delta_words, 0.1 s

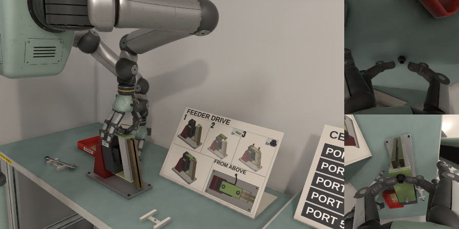R -145 388 1059, 0 100 0, -75 0 -66, 14, tips 0 -18 129, 23 82 143, 0 14 131, -23 79 145. L -119 575 1294, 0 100 -2, 16 2 99, 24, tips 0 22 129, 23 -102 129, 0 -20 131, -23 -102 129. Base. Camera 598, 2 28 96, 100 -6 0

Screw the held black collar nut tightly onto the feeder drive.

R right 1 down 1 near 1 cw 20 close 14t500508496i500497501m500487492r500498501 L right 1 close 1t500500500i500500500m500500500r500500500 B500500500
